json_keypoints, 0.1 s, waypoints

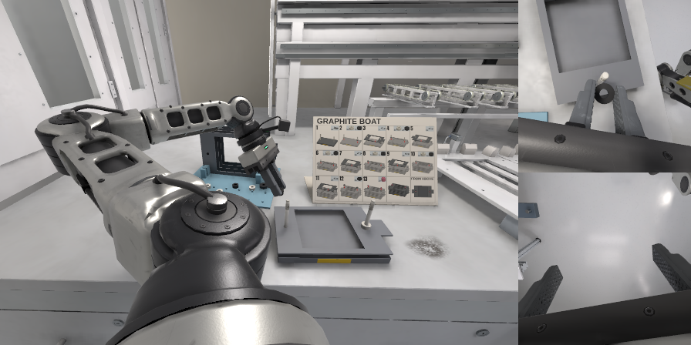R 160 -554 1023, 0 0 -100, 0 100 0, 110. L 211 513 978, 42 -32 -85, -61 -79 0, 23. Base. Head 77 28. Camera 61 89 1259, 20 86 -47, 97 -23 0
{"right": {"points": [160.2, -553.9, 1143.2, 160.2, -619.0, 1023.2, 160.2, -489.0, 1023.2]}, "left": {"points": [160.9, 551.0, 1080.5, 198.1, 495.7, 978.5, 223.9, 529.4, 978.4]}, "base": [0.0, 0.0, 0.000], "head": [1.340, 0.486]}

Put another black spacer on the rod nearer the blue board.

{"right": {"points": [159.2, -553.4, 1143.5, 159.2, -618.4, 1023.5, 159.2, -488.4, 1023.5]}, "left": {"points": [162.7, 550.2, 1080.5, 206.9, 504.0, 978.5, 219.0, 520.2, 978.4]}, "base": [-0.1, 0.0, 0.000], "head": [1.338, 0.486]}
